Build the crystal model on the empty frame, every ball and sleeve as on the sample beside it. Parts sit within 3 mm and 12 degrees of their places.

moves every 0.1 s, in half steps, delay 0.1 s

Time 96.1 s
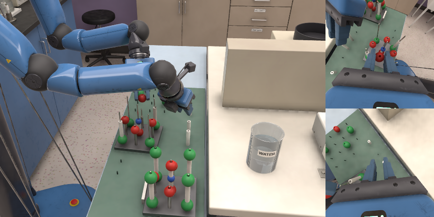C535 R518652463531582548584500446023e420598435 L482643467506571430400500491026e403614534

R506518501500500500500 L498512498
hold
hold
hold
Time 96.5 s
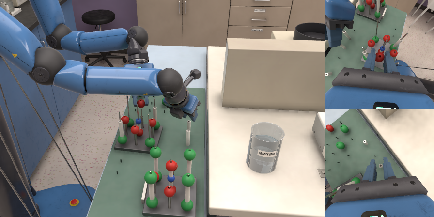C535 R521656464531582549584500446023e424595435 L481647466506571430400500492026e402615535

R500512500 L500504502
R498524500 L500508502
R498528500 L500512502
R500528498 L500516500
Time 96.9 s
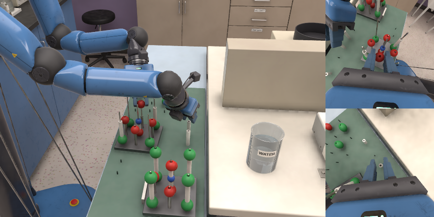C535 R521659464531582548584500446023e424594435 L481648467506571430400500492026e402615535

R500522498 L498522500
R500516500 L498526500
R500510500 L500526500
R500506500500500498485 L500524502500500500515
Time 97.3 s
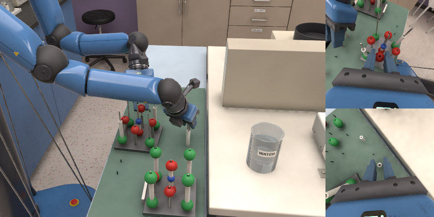C535 R521664464531582548584500446023e426593435 L481653467506571430400500492026e402615535

L500514502500500500511
L498508500
R500500500
L500500500
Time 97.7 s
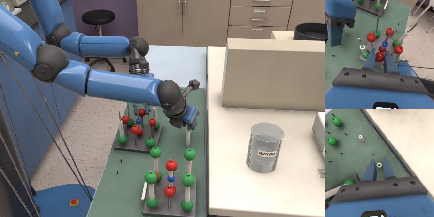C535 R521665464532582548584500446023e426593435 L481656467506571430400500492026e402615535

hold
hold
hold
hold
R498478500 L498492513
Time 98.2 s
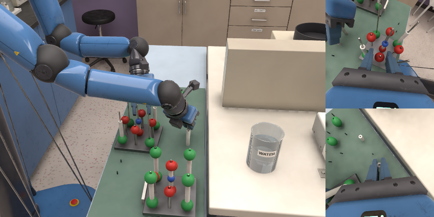C535 R521665464531582548584500446011e426593435 L481657467506571430400500492037e402615535

R496456501 L499484527
R487446494 L505474550
R476440488 L513468571500500500486
R460438479 L534474575502498500500
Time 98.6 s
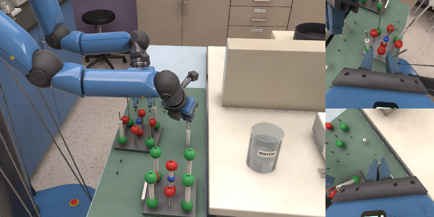C535 R519656463532582548584499446011e422596435 L482652475506571430400500491037e401615536

R446438471 L556488565504496499500
R439440466 L579506547509488503500
R437442467 L594522528513480502500
R435444465 L600532515514478501500
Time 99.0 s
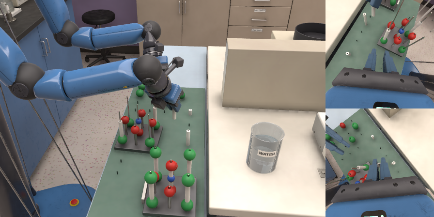C535 R507641456532582548584499446011e410604433 L496651488510574433401499485023e409613538

R435446467 L601536506515478503500
R439452468 L594538503515480503500
R446462473 L584538503513482502500
R462480480 L557532502508488501500
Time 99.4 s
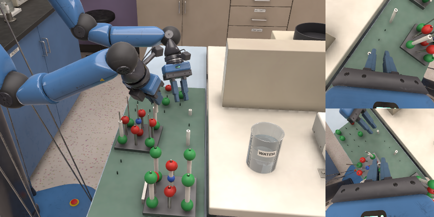C535 R493630449532582548584499446011e401609431 L518660490517580443405499470023e427606535

R477494488 L531524501
R489500496 L512514500
hold
hold
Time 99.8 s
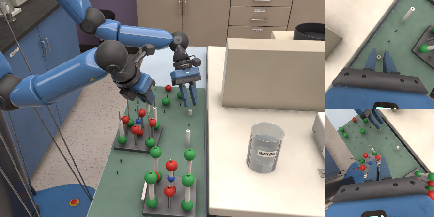C535 R489628447532582548584499446011e397611430 L524664490519582446406500467023e435601534

hold
R500506498
R500512498 L500502500
R500516498 L498508500
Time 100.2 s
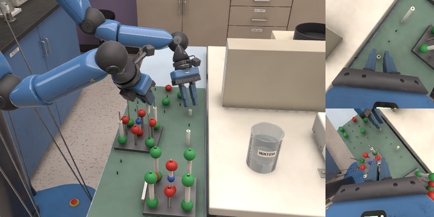C535 R489629447531582548584500446011e397611430 L524664490519582446406500467023e435601534

R500520500 L498514500
R500526500 L498516500
R498536500 L500518500
R498550500 L500518500
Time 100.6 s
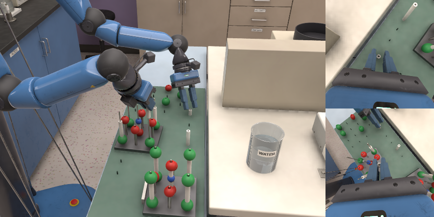C535 R489635447531582548584500446011e396611430 L524667490519582446406500467023e435600533

R500562498 L500516500
R500560498 L500512500
R498552500 L500506500
R498542500 L500504500
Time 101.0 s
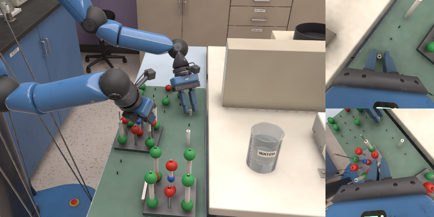C535 R489648446531582549584500446011e393612431 L524671490519582446406500467023e437599533

R500530500500500500512 L500502500500498500484
R500518500 L500502500
R500508500
R500504500
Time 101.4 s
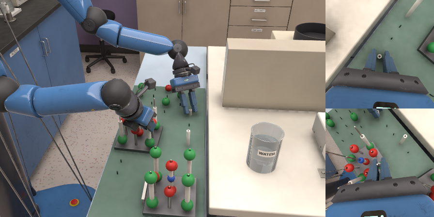C535 R489654447531582549584500446013e392612431 L524672490519582446406500466023e437599533

hold
hold
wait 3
R495486495 L498478500
R490470488 L496454499
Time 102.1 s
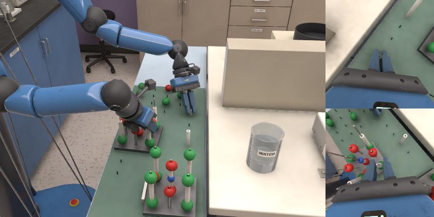C535 R489654447531582549584500446023e392612431 L524672490519582446406500466011e437599533

R488448478 L486436490
R488428470 L472424481
R502420475 L460420471
R518426489 L450420460
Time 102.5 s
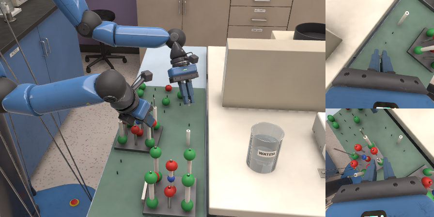C535 R486643442532582548584500446023e391612430 L521658488520582446406500466011e430604533

R543450513 L446424457
R567476533 L441430454
R580504540 L436442448
R582530540 L427454444
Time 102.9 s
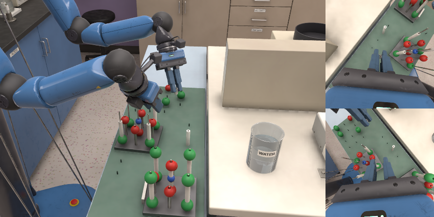C535 R495632444531582549584500446023e402608429 L509641479520582446406501465011e421608531

R576554529 L420470439
R566572517 L418484438
R554578509 L420496439
R543574504 L427504444
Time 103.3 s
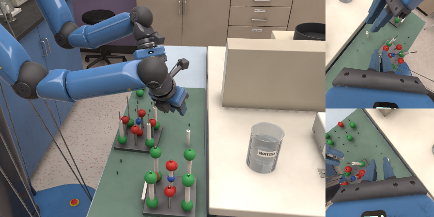C535 R513643451531582549584501446023e415601430 L492634466520582446406500466011e411612529

R527558503 L446506461
R513538502 L468504477
R504520501 L486502490
hold
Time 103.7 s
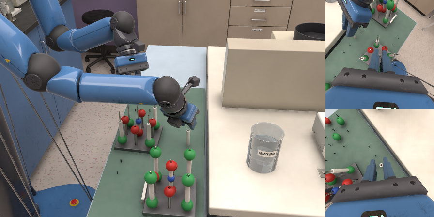C535 R519656451531582549584500446023e422596430 L480635457520582446406500466011e404614529

hold
hold
R500510498 L500506498
R500518498 L500512498
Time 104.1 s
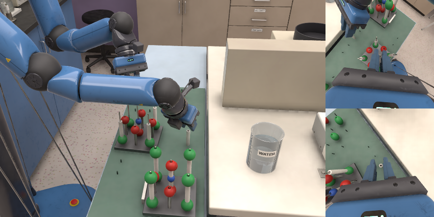C535 R519656451531582549584500446023e422596430 L479635456519582446406500466011e404614529

R498520500 L498516500
R498522500 L498518502
R498522500 L500524500
R500520500 L498530500
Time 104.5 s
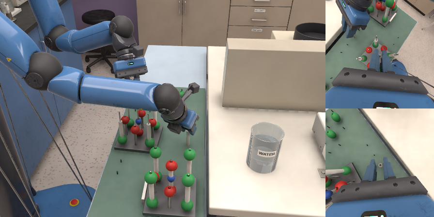C535 R519661451531582549584500446023e423595430 L479638456520582446406500466011e403614529

R500514500 L498532500
R500508500 L498538500
R500504500 L498536500
R500502500498500500485 L500530500500500500514
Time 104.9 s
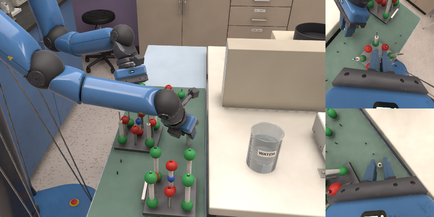C535 R519665451531582549584500446023e425594430 L479646456519582446406500466011e401614530

R498502500 L500520502500500500513
L500510502
hold
hold
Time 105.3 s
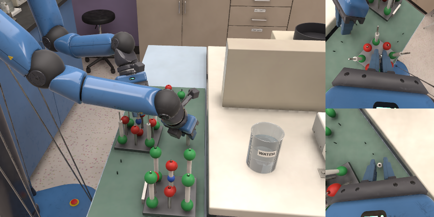C535 R519665451531582548584500446023e425594430 L479651456520582446406500466011e401615531

hold
hold
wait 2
R498478500 L497486507
R498456500 L495470517
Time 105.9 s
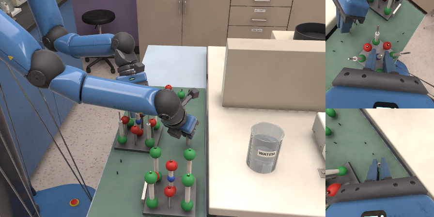C535 R519665451531582548584500446011e425594430 L479651456520582446406500466024e401615531

R491446504500500500490 L492448534
R479444510 L491432552500500500514
R468448516 L500428567
R459452520 L514436577
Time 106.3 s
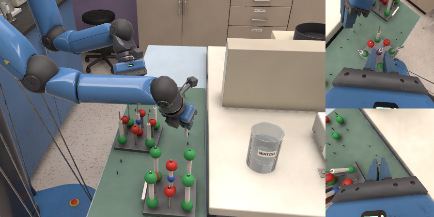C535 R517654452531582548584500446011e419598431 L478640464520582446406500466024e399615533

R449456523 L531456584
R444460526 L544482590
R440464529 L549508591
R440466529 L546530589
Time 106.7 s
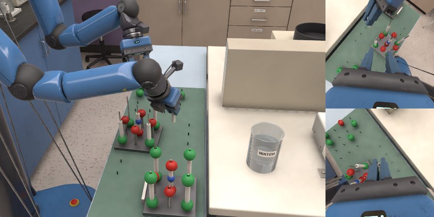C535 R506644457532582547584499446010e408605433 L484631482520582446406500466038e402615536

R438470529 L540544586
R434470530 L536552585502500500500
R434472528 L533558583
R434474528 L531560582
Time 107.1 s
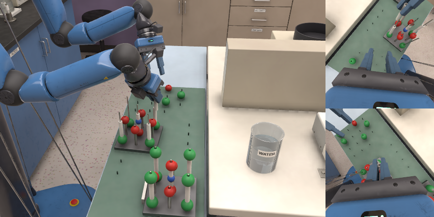C535 R492637463532582547584499446010e397611435 L494640502519582446406500466038e406614540

R436476528 L531562582
R440478527 L531564580
R447480524 L528564576
R459484520 L525560569
